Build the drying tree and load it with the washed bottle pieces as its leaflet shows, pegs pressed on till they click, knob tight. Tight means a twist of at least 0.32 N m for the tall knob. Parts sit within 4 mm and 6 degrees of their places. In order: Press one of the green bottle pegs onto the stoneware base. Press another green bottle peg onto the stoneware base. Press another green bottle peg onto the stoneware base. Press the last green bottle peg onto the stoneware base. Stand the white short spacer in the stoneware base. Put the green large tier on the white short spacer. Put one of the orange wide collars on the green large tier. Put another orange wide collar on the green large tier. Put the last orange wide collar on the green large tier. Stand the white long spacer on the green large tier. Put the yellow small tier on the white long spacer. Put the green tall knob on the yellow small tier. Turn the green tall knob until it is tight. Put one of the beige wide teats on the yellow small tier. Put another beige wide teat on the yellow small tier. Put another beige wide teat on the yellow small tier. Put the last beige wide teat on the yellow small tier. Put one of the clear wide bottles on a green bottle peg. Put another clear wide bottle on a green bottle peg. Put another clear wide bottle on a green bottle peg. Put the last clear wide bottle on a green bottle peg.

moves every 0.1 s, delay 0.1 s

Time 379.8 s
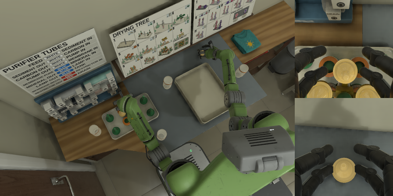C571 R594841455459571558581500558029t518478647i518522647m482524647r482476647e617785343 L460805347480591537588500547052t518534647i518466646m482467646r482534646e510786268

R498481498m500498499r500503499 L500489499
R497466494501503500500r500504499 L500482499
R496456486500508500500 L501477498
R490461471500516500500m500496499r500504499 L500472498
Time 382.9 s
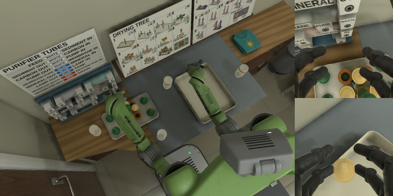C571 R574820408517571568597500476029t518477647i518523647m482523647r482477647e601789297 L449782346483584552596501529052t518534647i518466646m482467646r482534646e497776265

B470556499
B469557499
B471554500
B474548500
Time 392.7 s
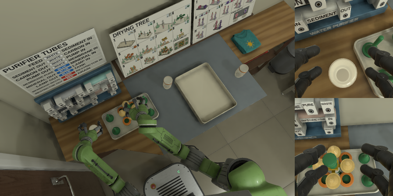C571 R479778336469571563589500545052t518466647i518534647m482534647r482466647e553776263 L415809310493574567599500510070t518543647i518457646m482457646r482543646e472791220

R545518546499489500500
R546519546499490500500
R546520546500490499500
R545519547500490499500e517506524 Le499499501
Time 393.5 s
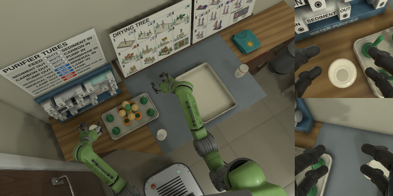C571 R516795378452574547570500571052t518466647i518534647m482534647r482466647e572780284 L415809310493574566599500510070t518543647i518457646m482457646r482543646e472791220

R534524533500493499500
R522526519501496499500
R510525508501498500500
R503517500
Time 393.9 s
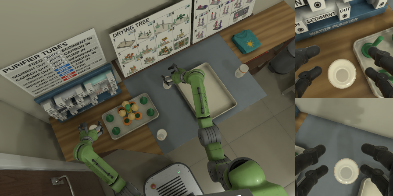C571 R528805390448574542563500577052t518466647i518534647m482534647r482466647e576781291 L415809311493574566599501510070t518543647i518457646m482457646r482543646e472791220

hold
hold
hold
hold
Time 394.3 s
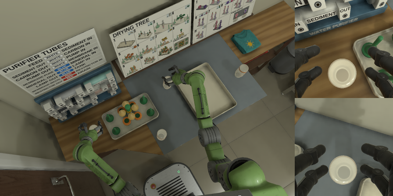C571 R528808390448574542563500577052t518466647i518534647m482534647r482466647e576781290 L415809310493574566599500510070t518543647i518457646m482457646r482543646e472791220

hold
R499499499
R499499498
hold
hold
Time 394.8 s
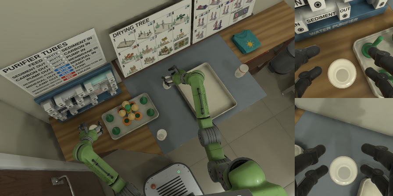C571 R528808390448574542563500577052t518466647i518534647m482534647r482466647e576781290 L415809311493574566599501510070t518543647i518457646m482457646r482543646e472791220

R500499499
hold
R500504499t500495500i500505500m500505500r500495500 L500504499
R500512499t500491500i500510500m500509500r500490500 L499511499
R500520500 L499519499
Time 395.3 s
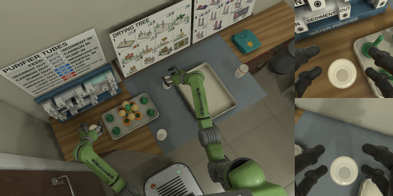C571 R528810390448574542563500577061t518461647i518538647m482538647r482462647e576782290 L415811310493575566599501510070t518543647i518457646m482457646r482543646e472792220

R500524501i500505500r500495500 L500523499
R501522501 L500523499
R502517500 L500517499
R502510499m500501500 L500510498
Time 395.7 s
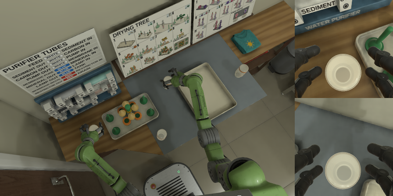C571 R528819391448574542563500577070t518457647i518543647m482543647r482457647e576785289 L414820310493575566599500510070t518543647i518457646m482457646r482543646e473795219

R501504499 L500504498
hold
R500499499
hold
hold
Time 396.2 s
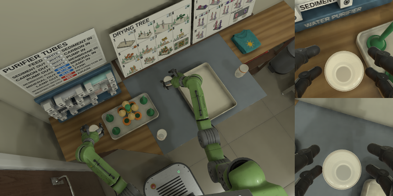C571 R528821391448574542563500577070t518457647i518543647m482543647r482457647e576786289 L414821310493574566599501510070t518543647i518457646m482457646r482543646e474795219

R500500498t500503500i500497500m500497500r500503500 L501499500t500497500i500503500m500503500r500497500
R501500497t500505500i500495500m500495500r500505500 L501498501t500495500i500505500m500505500r500495500
R501500497m500495500 Li500505500m500505500r500495500
Rt500505500i500495500m500495500r500505500 L501498500t500495500i500505500m500505500r500495500
R500499498t500505500i500495500m500495500r500505500 Lt500495500i500505500m500505500r500495500
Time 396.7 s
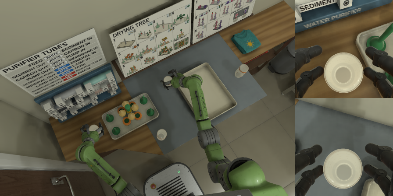C571 R528821390448574542563500577062t518461647i518539647m482539647r482461647e576786289 L414821311493574566599501510062t518539647i518461646m482461646r482540646e474795219

Rt500504499i500494499m500495499r500505499 Lt500499500i500502500m500502500r500498500
Rt500513497i500480496m500481496r500520496 Lt500491498i500513498m500513498r500487498
Rt500503500i500496500m500496500r500504500 Lt500483495i500524494m500524494r500476494
Rt500497501i500504501m500500501r500500501 Lt500481495i500526493m500528493r500472493
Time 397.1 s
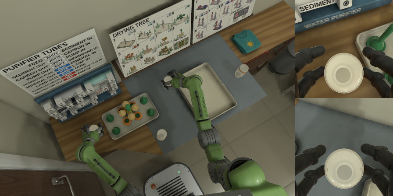C571 R528821390448574542563500577044t518469646i518529646m482534646r482466646e576786288 L415821311493574566599501510051t518533646i518467646m482466646r482535646e474795219

Lt500507502i500491502m500500501r500500501
Rr500501500 Lm500499501
Rm500498500 L500500499
Rr500502500
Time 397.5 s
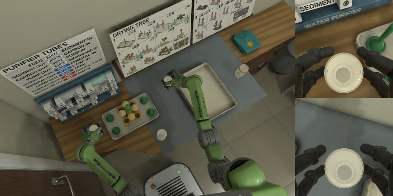C571 R528821390448574542563500577050t518466647i518533647m482535647r482465647e576786288 L415821311493574566599501510045t518531646i518471646m482465647r482535647e474795219

Rm500497500 L500500499
Rr500503499 Lm500502500
Lr500498499
R500494499 L501495499r500497499
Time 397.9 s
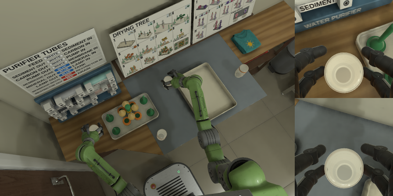C571 R528821390448574542563500577051t518466647i518533647m482535647r482465647e576786288 L414821311493574566599500510050t518533647i518467646m482465647r482535647e473795219

R499483499m500497499 L501487499m500502499
R496472495500499500500 L502477499m500503499
R493466487500497500500m500496499r500503500 L502468499
R487466476500495500500 L504464501500501499500r500497500
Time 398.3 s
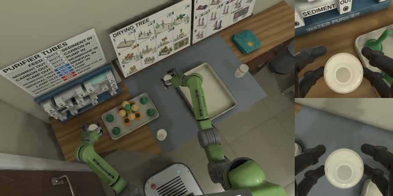C571 R527813389448574542563500578051t518466647i518533647m482535647r482465646e576784289 L415815311493574566599500510051t518533647i518467646m482465647r482535647e473794219

R481469465500493500500r500504500e495498488 L508461506
R475471457500490500500e494500485 L513462513500500500500m500504500
R473473453499489500500 L519465519
R473473452499489500500r500504499 L522467523r500496499
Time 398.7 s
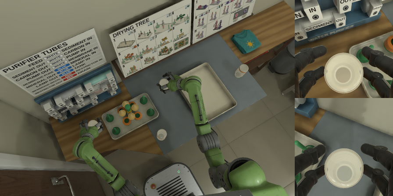C571 R518801374444574537554499584051t518466647i518533647m482534647r482465647e574783283 L419799315493574567599500510051t518533647i518467646m482465647r482535647e471787223

R474474452499489500500m500496500 L523469526
R474472453499489500500 L523471526m500504499
R474470453499488500500r500505499 L523474524
R476474456500489500500m500495499 L521482520r500496500
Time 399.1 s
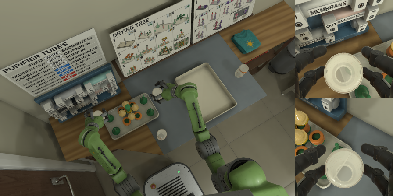C571 R507790355439574528541500591051t518466647i518533647m482535647r482466646e572781276 L428787325493575566599500510051t518533647i518467646m482465647r482535646e472780230

R479482461500490500500 L518491517
R485496471499493500500 L513502512r500495500
R492509482499496500500m500495499 L508510507m500505499
R496513491r500505500 L504511503
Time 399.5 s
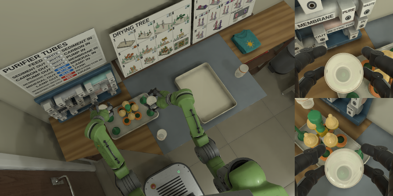C571 R499785341437574521531499595051t518466647i518533647m482534647r482466646e570779271 L434785332493575566599500510051t518533647i518467646m482466647r482535647e474778235

R499509497 L502506500r500495499
R500502499500499500500m500494499
Lr500494499
Lm500505500
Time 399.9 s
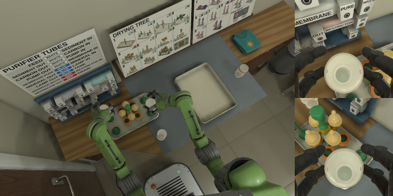C571 R498788340436574520529500596051t518466647i518533647m482534646r482466647e571781269 L435788333493574566599500510051t518533647i518467646m482466646r482534647e474779234

hold
R501505499r500506499 L500505499
R501514500 L499514500
R501522500 L499522500
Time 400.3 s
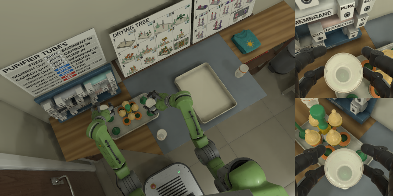C571 R498791340436574520529500596051t518466647i518533647m482534646r482466647e571782269 L434790333493574566600500510051t518533647i518467646m482465647r482534647e475780234

R501527500 L500527500m500506499r500494499
R502533499r500506499 L501532499
R502539499 L503537498
R501536499500500501500 L503534498
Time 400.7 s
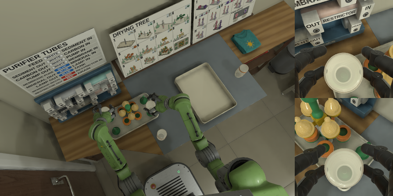C571 R499804340436575519529500596051t518466647i518533647m482534646r482466647e573787266 L434803333493575566600500510051t518533647i518467646m482466647r482534647e477786231

R500527499m500494500 L502528498
R500517499r500507499 L500520499
R500511499e500508499 L500513499m500507499
R501506498 L500507499
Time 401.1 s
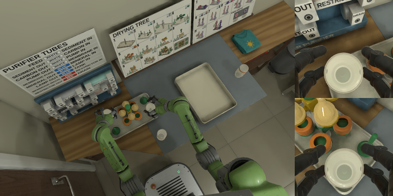C571 R499812340436574519529500596051t518466647i518533647m482534647r482466647e574791264 L434812333493574566600500510051t518533647i518467646m482466647r482534647e478789229

R501502498m500493499
Lr500494499
hold
Rt500499500i500502500m500494499r500505499 Lt500501500i500499500m500506499
Rt500493500i500507500m500500499r500499499 Lt500507500i500493500m500500499r500501499
Rt500490500i500510500m500505499r500494500 Lt500510500i500490500m500495499r500506500
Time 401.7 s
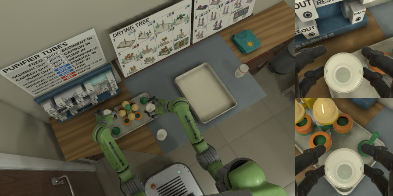C571 R499813340436574520529500596053t518465647i518534647m482534647r482466646e574792264 L434813333493574567599500510052t518534647i518466646m482466647r482534646e478791229

Rm500506499r500493500 Lm500494499r500507500
Rm500507500r500493500 Lm500493500r500507500
Rt500499500r500495500
Lm500497501r500503500
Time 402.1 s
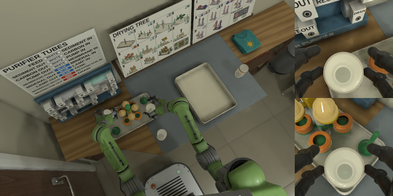C571 R499814340436574519529500596070t518456647i518543647m482540646r482460646e574792264 L434814333493575566600500510070t518543647i518457646m482460646r482541646e478791229

Rm500502500
hold
hold
R500486500 L501492499
R499472501 L501483499
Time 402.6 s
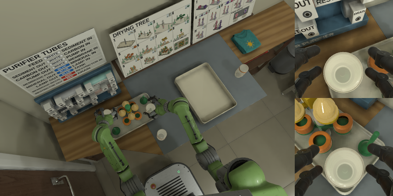C571 R499814340436574519529500596071t518456647i518543647m482543646r482457646e574792264 L434814333493574566600500510070t518543647i518457646m482457647r482543646e478791229

R500461502 L501474500
R504462503500501500500 L500470500
R516472507500504500500 L501463500500501500500
R530486512500507499500 L504458499
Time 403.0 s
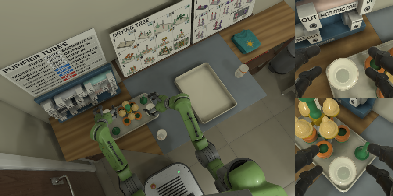C571 R499799341436574521530500595071t518456647i518543647m482543646r482457646e572787267 L434803333493574567600500510070t518543647i518457646m482457647r482543646e477787231

R544497517500510500500 L509457497500503500500
R554502521500512500500 L516460494500505500500
R559505523500514500500 L525467490500509500500
R559503525500514500500 L532476487500511500500
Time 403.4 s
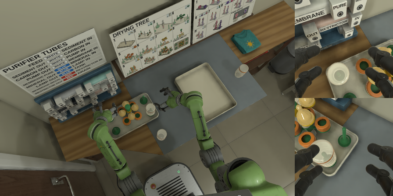C571 R518798349440574529544500590071t518456647i518543647m482543646r482457646e577786266 L439786331497574567600500505070t518543647i518457646m482457647r482543646e476780233

R559503525500515499500 L536488485500513500500
R559502524500515499500 L538497484499514499500
R558503523500515499500 L539505484499514499500
R557503524500514499500 L539509484499514499500
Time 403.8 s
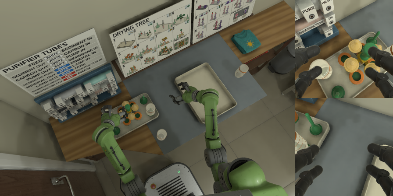C571 R543799360447574541561501579071t518456647i518543647m482543646r482457646e583786265 L454782325508574566599501487070t518543647i518457646m482457647r482543646e479779229

R558505525500514499500 L538510484500515500500
R559506527501515500500 L538509484500515500500
R559506526501515500500 L539509484500515499500
R559504525500515499500 L539510484499515499500
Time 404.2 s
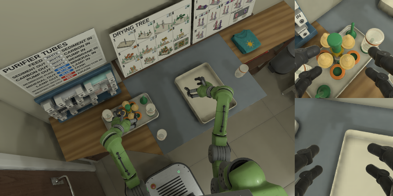C571 R570802372457574552577501563071t518456647i518543647m482543646r482457646e589786269 L472786318523574563594501465070t518543647i518457646m482457647r482543646e486782222

R557503525500515499500 L541510485499516499500
R555504525501515499500 L542511486499517499500
R557506527501515499500 L542512487500519499500
R559507528501515499500 L539511487500520500500
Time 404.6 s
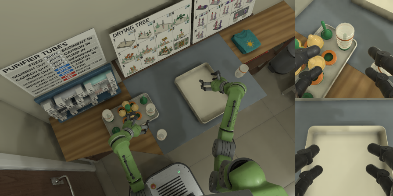C571 R590803381467574558587501549071t518456647i518543647m482543646r482457646e593784274 L487790313535574557585500448070t518543647i518457646m482457647r482543646e489784218

R559506529501515499500 L538512487500521500500
R559505529501515499500 L538512487499522499500
R559503528501515499500 L539514487499523499500
R560502528501515499500 L539514487500524499500
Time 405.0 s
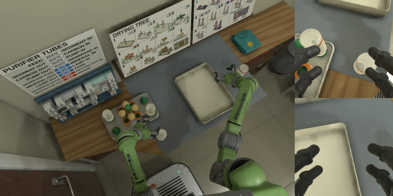C571 R615806394479575563595501530071t518456647i518543647m482543646r482457646e601782283 L503794308550575544566500425070t518543647i518457646m482457647r482543646e492785216

R559501528501515499500 L536515488500522499500
R557501527501515499500 L530515490500519499500
R554503524500514499500 L522518492500515500500
R551503520501513499500 L514522493500510500500
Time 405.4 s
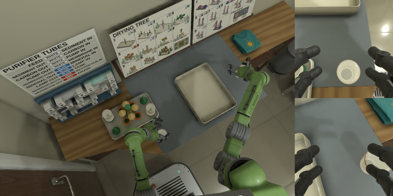C571 R640808405492575566599501511071t518456647i518543647m482543646r482457646e610775294 L517801304561574528542501409070t518543647i518457646m482457647r482543646e494785217

R540501515501511499500 L507520495500505500500
R528499510501508499500 L502515497
R513498506 L499507499500501499500
R503498501501502499500 L499502499
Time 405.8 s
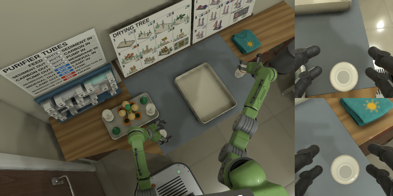C571 R656809411501575567600501498071t518456647i518543647m482543646r482457646e618768301 L520808303562575524535500406070t518543647i518457646m482457647r482543646e495788217

R499499499
hold
hold
hold
R498512499 L499513498
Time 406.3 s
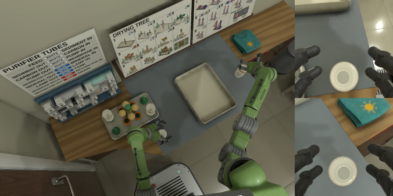C571 R656809412502574567600500497071t518456647i518543647m482543646r482457646e618768302 L520808303563574523535500406070t518543647i518457646m482457647r482543646e494788217

R498525498 L498526497
R498530498 L497531497
R500523498 L498525498
R500513498 L499514498500500501500
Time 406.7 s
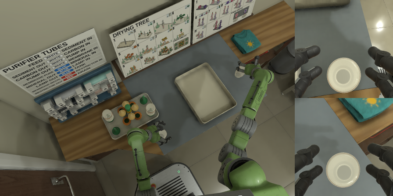C571 R656817412502574567600500497071t518456647i518543647m482543646r482457646e618771302 L520817302563574523535500406070t518543647i518457646m482457647r482543646e495791215

hold
L499500498
hold
R499498499
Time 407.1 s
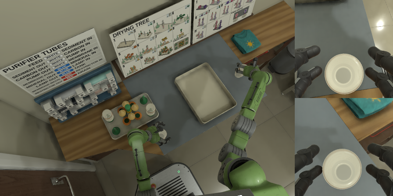C571 R656821412502574567600500497071t518456647i518543647m482543646r482457646e618772301 L520821302562575523535500406070t518543647i518457646m482457647r482543646e495793214

hold
hold
hold
L499499498
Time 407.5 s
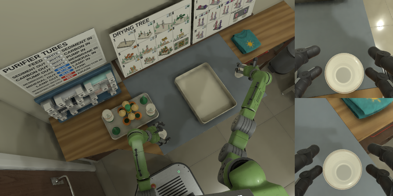C571 R656821412502574567600500497071t518456647i518543647m482543646r482457646e618772302 L519821302562575523535500406070t518543647i518457646m482457647r482543646e495793214

hold
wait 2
R499499498t500505500i500495500m500495500r500505500 L499500499t500495500i500505500m500505500r500495500
R499500498
Rt500505500i500495500m500495500r500505500 L499500498t500495500i500505500m500505500r500495500
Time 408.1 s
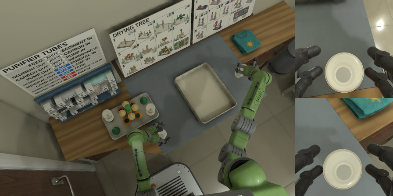C571 R656821412502574567600500497066t518459647i518541647m482541646r482459646e618772301 L519821302562575523535500406066t518541647i518459646m482459647r482541646e495793214

R499499498500500499500t500505500i500495500m500495500r500505500 Lt500495500i500505500m500505500r500495500
Rt500505500i500495500m500495500r500505500 Lt500495500i500505500m500505500r500495500
Ri500495500m500495500r500505500 Lt500496499i500506499m500507499r500494499
Rt500513497i500481496m500481496r500519496 Lt500487497i500519496m500519496r500481496
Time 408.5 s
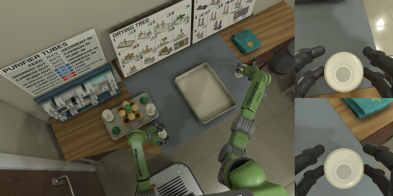C571 R656821411503574567600500497054t518465647i518535647m482536646r482464646e617773301 L519821302562575523535500406054t518534647i518465646m482464647r482536646e495793214

Rt500521494i500470491m500470491r500530491 Lt500480495i500528492m500530491r500470492
Rt500497500i500504500m500500501r500501500 Lt500503501i500495501m500501500r500499500
Ri500515503m500501501r500500501 Li500485504r500499501
R499498498t500486503i500517503 Li500479505m500500501
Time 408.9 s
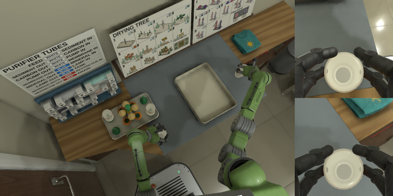C571 R656821411503574567600500497035t518473645i518524645m482534647r482465646e617773301 L519821302562575523535500406032t518526645i518478644m482466646r482535646e495793214

R499498498t500496501i500507501 Li500492501m500501500
R499498498i500501501r500503500 Li500499500m500502500r500497500
Rt500501500i500499500 Lr500497500
Rm500498500r500503499 Lm500503500
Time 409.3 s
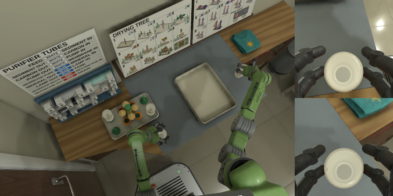C571 R655821411503574567600500497053t518466647i518535647m482535647r482465647e617773301 L519821302562575523535500406052t518533647i518465647m482465647r482535647e495793214

Ri500499500 Lr500496500
R499491499r500503499 L499496499
R499479499m500497499 L499490499m500504499r500496499
R493465497500499500500 L499482499r500496499
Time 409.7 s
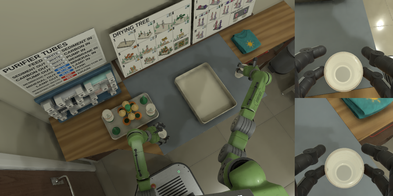C571 R655819411503574567600499497052t518466647i518534647m482535647r482466647e617773301 L519820302562575523535500406051t518533647i518466647m482464647r482535647e495793214

R484456493500498500500m500496499 L498477500500499500500
R469457488500496500500 L493477500500497500500m500505499
R454469484500493501500r500503500 L487479500501495500500r500495499
R443481482499491501500m500496500r500504500 L480483500501493500500
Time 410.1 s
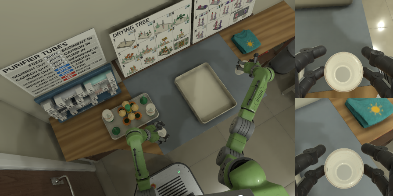C571 R644802408499574567600500502052t518466647i518534647m482535646r482465647e612771297 L516811303561575526538500408051t518533647i518466647m482465646r482535647e494789215

R437487481499490500500 L474486501500491500500
R436490480500490500500 L469487502500489499500m500505500
R437493477499489501500r500504499 L465485503500487500500
R438492476499489501500m500495499 L463484503500486500500m500506500r500494499e492497502
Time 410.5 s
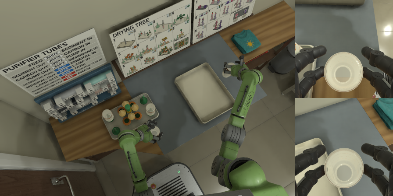C571 R618798400490574566599499515052t518466647i518534647m482535647r482465647e601775289 L504805304557574535552500415051t518533647i518466647m482465647r482535647e492786215

R438491477499489501500 L463484503500487500500
R438491479499490501500r500505499 L464485502500487500500m500506499
R437490481500490500500 L465484502500486501500
R438490483500489500500 L465483502500486501500m500507499r500494499
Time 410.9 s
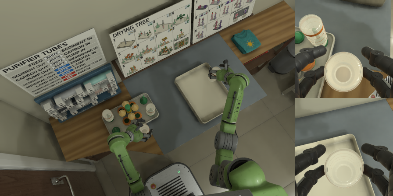C571 R596795393482574565596499527052t518466647i518534647m482534647r482465646e595777283 L491799306551574543565500424051t518533647i518466647m482465647r482535647e489785216

R438489484499489501500 L463483503500486500500
R439490484499489501500 L462483504501487500500r500493499
R437493483499490501500m500495500 L462484504501487501500
R437493482500490500500 L464484503500486501500
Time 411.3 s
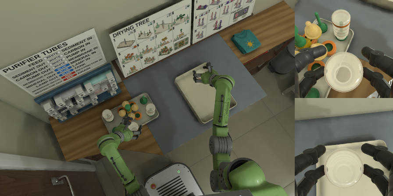C571 R571791386473574561591499541052t518466647i518534647m482534647r482466646e587777279 L475793308542574552578500438051t518533647i518466647m482465647r482535647e486782217

R438492481500489500500r500506500 L465483503500486500500
R439493479500489501500m500494499 L465483504500487500500m500508498
R440492479500490501500 L465484504500487501500
R439492479499490501500r500506499 L467486504501487501500r500492499
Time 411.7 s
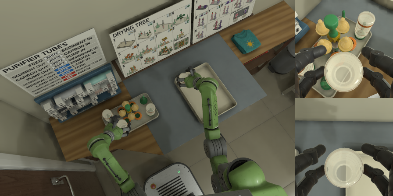C571 R542788378464574557584499554052t518466647i518534647m482534647r482466647e579776275 L458785311530575560590500456051t518533647i518466647m482466646r482535647e480777221

R438490479499490500500 L471488503501488501500
R438490478500490500500 L477496502500491500500
R438490478500489501500 L483505500500493500500
R438492479500489501500m500494499 L488511499500495501500
